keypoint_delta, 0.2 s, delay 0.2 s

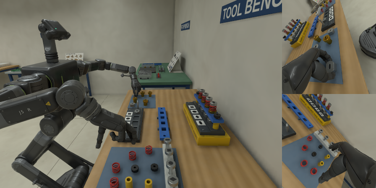R -99 337 441, 0 100 0, 98 0 22, 96, tips 15 -12 123, 23 106 124, 6 106 125, -10 40 66, -21 39 60. L -73 492 1323, 0 100 0, -32 0 95, 36, tips 15 -20 125, 24 -71 126, 6 -71 126, -10 -40 66, -22 -39 59. Base. Camera 1359, -1 35 94, 100 4 0

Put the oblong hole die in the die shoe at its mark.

R500500500t500500500i500500500r500500501l500500500 L500501501506499484495500517t504465488i498517494m499516493r500500495l501500497 B500500500
